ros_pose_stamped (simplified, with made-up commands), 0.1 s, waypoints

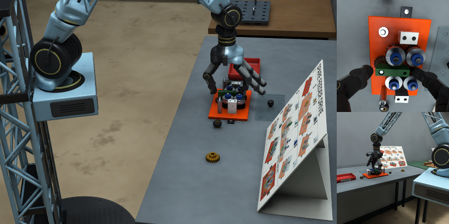R 634 -41 67, 2 -1 -100, 94 -35 2, 76, tips 0 -51 176, 30 123 159, 0 48 178, -30 121 160. Camera 207 -1664 949, 11 86 -50, 99 -15 -5
pose: {position: {x: 0.6341, y: -0.0413, z: 0.0665}, orientation: {x: 0.822, y: 0.570, z: 0.006, w: 0.011}}
gripper: {position: 0.0758}
thumb: {thumb_x: 0.0000, thumb_y: -0.0507, thumb_z: 0.1755}
index: {index_x: 0.0303, index_y: 0.1227, index_z: 0.1588}
middle: {middle_x: 0.0000, middle_y: 0.0485, middle_z: 0.1781}
ring: {ring_x: -0.0303, ring_y: 0.1215, ring_z: 0.1599}

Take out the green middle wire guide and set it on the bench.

pose: {position: {x: 0.6342, y: -0.0406, z: 0.0671}, orientation: {x: 0.821, y: 0.571, z: 0.005, w: 0.010}}
gripper: {position: 0.0629}
thumb: {thumb_x: 0.0000, thumb_y: -0.0430, thumb_z: 0.1755}
index: {index_x: 0.0303, index_y: 0.1252, index_z: 0.1564}
middle: {middle_x: 0.0000, middle_y: 0.0409, middle_z: 0.1781}
ring: {ring_x: -0.0303, ring_y: 0.1250, ring_z: 0.1564}
